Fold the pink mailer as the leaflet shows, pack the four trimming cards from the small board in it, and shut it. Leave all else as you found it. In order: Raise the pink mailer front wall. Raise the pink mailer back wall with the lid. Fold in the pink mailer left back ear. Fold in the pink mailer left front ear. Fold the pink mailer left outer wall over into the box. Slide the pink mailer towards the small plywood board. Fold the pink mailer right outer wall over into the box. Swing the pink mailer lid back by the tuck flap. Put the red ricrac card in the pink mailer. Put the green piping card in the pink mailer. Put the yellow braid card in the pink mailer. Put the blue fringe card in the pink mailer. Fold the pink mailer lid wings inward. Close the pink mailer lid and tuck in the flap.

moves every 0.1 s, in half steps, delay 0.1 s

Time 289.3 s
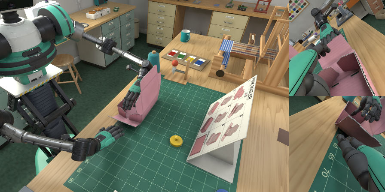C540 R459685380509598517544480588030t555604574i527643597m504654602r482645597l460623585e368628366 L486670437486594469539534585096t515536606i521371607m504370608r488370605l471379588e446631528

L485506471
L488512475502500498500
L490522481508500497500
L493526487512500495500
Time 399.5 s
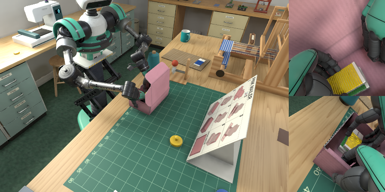C540 R493677440500600501544500590003t514550622i518568625m504567625r487565621l472588610e411636450 L512674468498600495416501554045t514484625i521424625m504424625r488424621l473427609e502640568

hold
hold
L498500502
L494504503500502500500
L492506503500504500500
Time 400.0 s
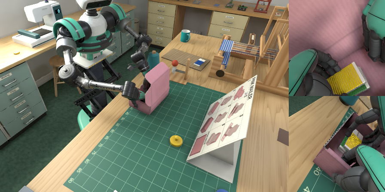C540 R493677440500600501544500590003t514550622i518568625m504567625r487565621l472588610e411636450 L512674468498600494416501554045t514484625i521424625m504424625r488424621l473427609e502640568

L492508503500504500500
L496506502500504500500t501485498r500502500e504498504
L498506502
L500504502
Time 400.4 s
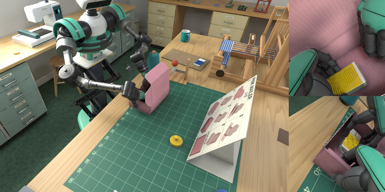C540 R493677440500600501544500590003t514550622i518568625m504567625r487565621l472588610e411636450 L511676468498600494417502556045t514484625i521424625m504424625r488424621l473427609e502641569

L500498500
L500498500
hold
hold
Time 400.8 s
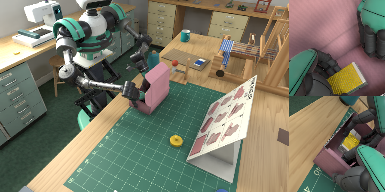C540 R493677440500600501544500590003t514550622i518568625m504567625r487565621l472588610e411636450 L511676468498600494417501556045t515484625i521424625m504424625r488425622l473427609e502641569

hold
Ri502475490m500493497r500495498
Lt501486498i499507499m501503500
Lt500494500i500503500m500501500r500501500
Ri501475491m500493498 L498498500t500501500i500499500m499500500r500499500
L500484502500498500500t500501500m500499500l500499500
L500466502500494500500t500501500i500498500m500498500r500498500l500498500
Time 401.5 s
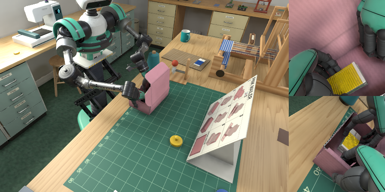C540 R493677440500600501544500590003t515550622i521569625m503567625r487565621l472588610e411636450 L511675468498600494417501556047t515485625i521424626m504423625r488424622l473427609e502641569

Ri498478492r500495499 L495438509t500502500i500498500m500497500r500497500l500497500
L481418516500496500500t500504500i500496500m500496500r500496500l500495500
L475414536498498498500t500505500i500494500m500494500r500493500l500489500
L473422557495500492500l500491500
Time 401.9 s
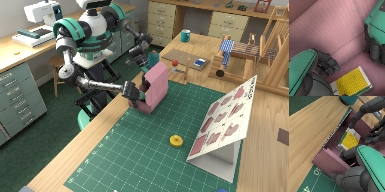C540 R493677440500600500544500590003t515550622i523568625m503568625r487566621l472588610e411636450 L510665470498600494416502554053t515488625i521421626m504420626r488421622l473424609e503637569

L487436576495500488500t500501500e537492553
L504446586493500487500l500497500e547476570
L520456591495500488500e548472582
L531460592495500490500
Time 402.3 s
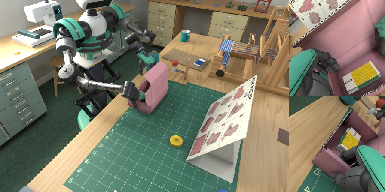C540 R492677440500600501544500590003t515550622i523568625m503568625r487566621l472588610e411636450 L507651483505599489416510553060t515491625i521416626m504416625r488416622l473414609e510635578

L538466591495500492500
L544470588495500492500e526494590
L550472584497500492500
L557470579497500492500
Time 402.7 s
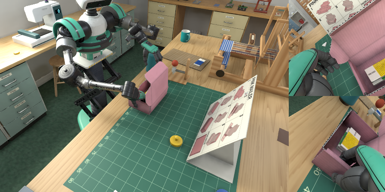C540 R493677440500600501544500590003t515550622i523568625m503568625r487566621l472588610e411636450 L515644501512598485417518552060t515491625i521416626m504416625r488416622l473413609e517632596

L565472574495500492500
L573476568495500492500
L578480563497500494500
L580482561497500494500
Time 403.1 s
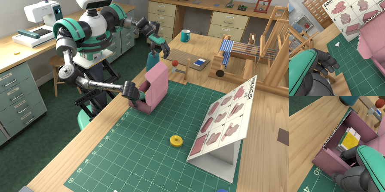C540 R493677440500600500544500590003t515550622i523568625m503568625r487566621l472588610e411636450 L528638515517597481418525552060t515491625i521416626m504416625r488416622l473413609e519631614

L582488561
L582496561
L582500561
L584500559
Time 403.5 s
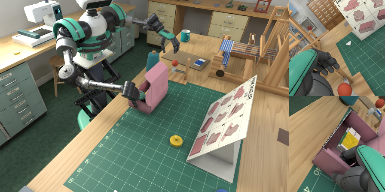C540 R493677440500600501544500590003t515550622i523568625m503568625r487566621l472588610e411636450 L545636527520596480419527552060t515491625i521416626m504416625r488416622l473413609e517630629

Ri498477492r501493498 L586500558
L586500556
L584500559
L584500559
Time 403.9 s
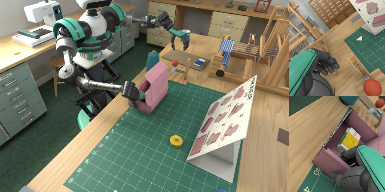C540 R493677440500600500544500590003t515550622i522568625m503568625r487566621l472588610e411636450 L562636539519596480419527552060t515491625i521416626m504416625r488416622l473413609e514628638

L584504559500500502500
L584508559502500504500
L582518557507504507500
L581528553509506511500e507492487
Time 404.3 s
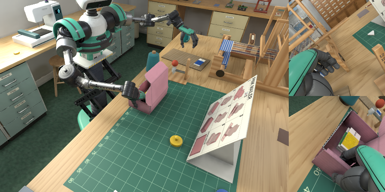C540 R493677440500600500544500590003t515550622i522568625m503568625r487566621l472588610e411636450 L579637550518597481418525552060t515491625i521416626m504416625r488416622l473413609e513627642

L577540549511508515500
L575546549512508517500
L570558546512508517500
L570562544509508513500
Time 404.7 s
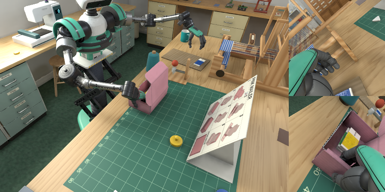C540 R493677440500600500544500590003t515550622i522568625m503568625r487566621l472588610e411636450 L594645561507599488419513558060t515491625i521416626m504416625r488416622l473413609e515626638

L566568540509506509500
L560574537507504505500
L543584528504504504500
L526592518
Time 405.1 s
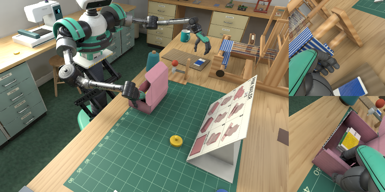C540 R493677440500600500544500590003t515550622i522568625m503568625r487566621l472588610e411636450 L607658569498600493422502562060t515491625i521416626m504416625r488416622l473413609e518627627

L511586509502500500500
L502568502
L500538500
L500516500
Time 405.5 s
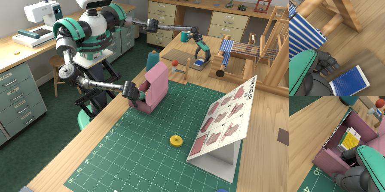C540 R493677440500600500544500590003t515550622i522568625m503568625r487566621l472588610e411636450 L611675572496600494422501563060t515491625i521416626m504416625r488416622l473413609e518632623

hold
hold
hold
L498500500
L498504498
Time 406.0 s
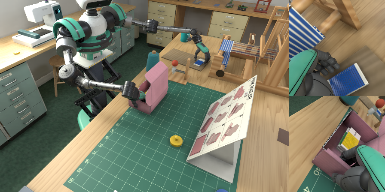C540 R493677440500600500544500590003t515550622i522568625m503568625r487566621l472588610e411636450 L611677572497600494422501563060t515491625i521416626m504416625r488416622l473413609e518632623

L500506498
hold
L500502500
L500502502
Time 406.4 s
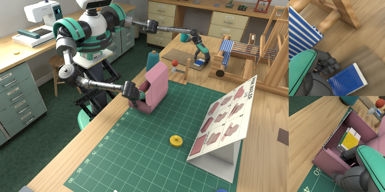C540 R493677440500600500544500590003t515550622i522568625m503568625r487566621l472588610e411636450 L611678571497600494422501563060t515491625i521416626m504416625r488416622l473413609e518633623

L500504502
L500504500
hold
Rt503534477i498476491m501492497 L500500500
hold
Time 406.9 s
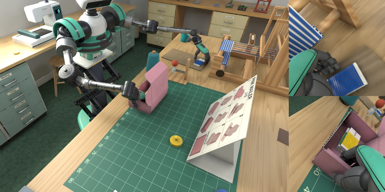C540 R492677440500600500544500590003t515550622i522568625m503568625r487566621l472588610e411636450 L611679571497600494422501563060t515491625i521416626m504416625r488416622l473413609e518633623

hold
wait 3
Lt500499500i500501500m500501500r500502500l500501500
L498500500t500496500i500504500m500505500r500505500l500504500
Ll500504500
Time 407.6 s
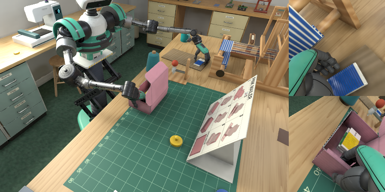C540 R492677440500600500543500590003t515550622i520568625m504568625r487566621l472588610e411636450 L611679571497600494422501563059t515490625i521416626m504416625r488417622l473414609e518633622

Lt500496500i500505500m500505500r500505500l500504500
Lt500496500i500505500m500505500r500505500l500504500
Lt500496500i500505500m500505500r500505500l500504500
Lt500496500i500506500m500505500r500505500l500504500
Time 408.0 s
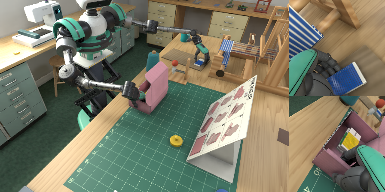C540 R493677440500600500543500590003t515550622i520568625m504568625r487566621l472588610e411636450 L611679571497600494422501563049t515486625i521422626m504422625r488423622l473420609e518633623

Lt500500499i500501500m500501500r500505500l500504500
Lt501494499i500502499r500501500l500505500
L500502500t501487498i500504499m500501499r500501500
Lt501483498i500507499m500503499
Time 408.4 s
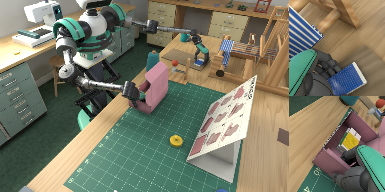C540 R493677440500600500543500590003t515550622i520568625m504568625r487566621l472588610e411636450 L611679571497600494422501563047t515486624i521424625m504424625r488425622l473425609e518633623

Lt500485498r500502499
Lt500485498i500509499m500504500l499502500
L500502500t499485498
hold
hold
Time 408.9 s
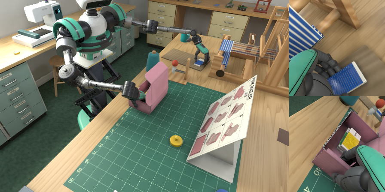C540 R492677440500600500543500590003t515550622i520568625m504568625r487566621l472588610e411636450 L611679571497600494422501563045t515485624i521424625m504424625r488425621l472428609e518633623

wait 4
L500498502
L500490502
L500480502
L498464500
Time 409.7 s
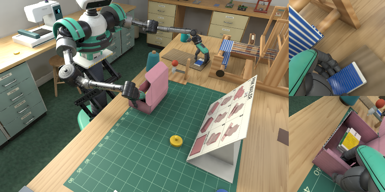C540 R493677440500600500543500590003t515550622i520568625m504568625r487566621l472588610e411636450 L611678571497600495422501563046t515485624i521424625m504424625r488425621l472428609e518633623

L496440498
L492416497500500498500
L479406490498498496500
L466412483495496494500
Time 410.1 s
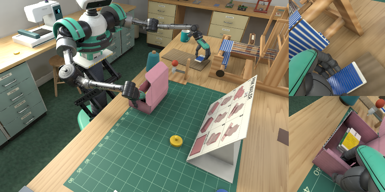C540 R493677440500600500543500590003t515550622i520568625m504568625r487566621l472588610e411636450 L610667571497600494422502563046t515485624i521424625m504424625r488425621l472428609e518630624

L453420474493494493500
L445426471493494491500
L438434463491494489500
L434440460491492487500e484492544
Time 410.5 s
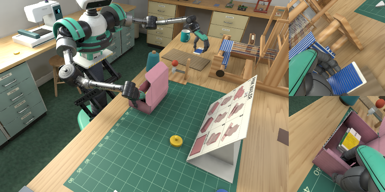C540 R493677440500600501543500590003t515550622i520568625m504568625r487566621l472588610e411636450 L602651567503600491420508560046t515485624i521424625m504424625r488425621l472428609e516628633

L430452454489492487500
L427458450489494487500
L425466449489494487500
L423472447491496489500
